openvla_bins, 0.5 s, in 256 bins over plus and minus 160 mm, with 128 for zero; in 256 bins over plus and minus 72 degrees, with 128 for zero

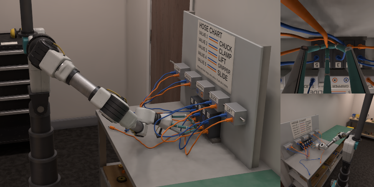R 272 176 2349, 90 24 37, -7 -75 66, 4, tips 0 -9 200, 6 6 200, -7 4 200. Base. Camera 1025, 1 -94 -34

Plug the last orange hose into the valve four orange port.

134 128 129 127 127 127 2 128 128 128 128 128 128 131 126 127 128 128 128
